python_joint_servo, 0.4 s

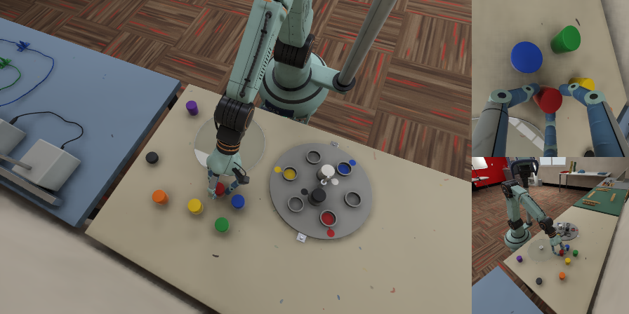R joints -3 4 110 -3 20 63, 559 23 33, 54 2 -84, 45 -85 27, 38, tips 0 -28 147, 21 12 147, -25 15 147. Torso joints 57. Base. Camera 692 204 703, -34 -25 -91, -49 87 -6
arm.servo_j([-0.047, 0.064, 1.917, -0.047, 0.355, 1.094])
arm.gripper.move(0.038)
arm.move_thumb(0.000, -0.028, 0.147)
arm.move_index(0.021, 0.012, 0.147)
arm.move_middle(-0.025, 0.015, 0.147)
torso.move(0.057)
base.move(0.000, 0.000, 0.000)

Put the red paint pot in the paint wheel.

arm.servo_j([-0.054, 0.047, 1.902, -0.056, 0.387, 1.105])
arm.gripper.move(0.019)
arm.move_thumb(0.000, -0.016, 0.143)
arm.move_index(0.010, 0.006, 0.141)
arm.move_middle(-0.011, 0.007, 0.142)
